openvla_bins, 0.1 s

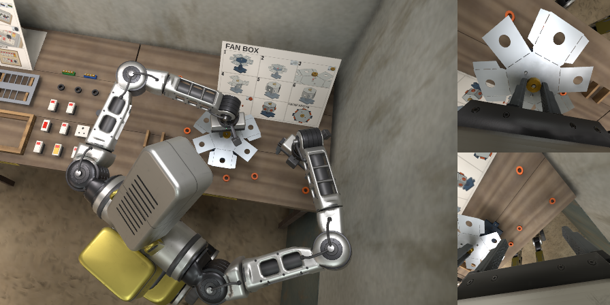R 206 34 1172, -4 32 95, 74 65 -19, 110. L -7 -67 1290, -4 32 95, -99 8 -7, 29. Base. Camera 1353, 4 -32 -95

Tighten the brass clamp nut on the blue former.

128 128 128 128 128 128 255 128 128 128 126 142 168 45 128 128 128
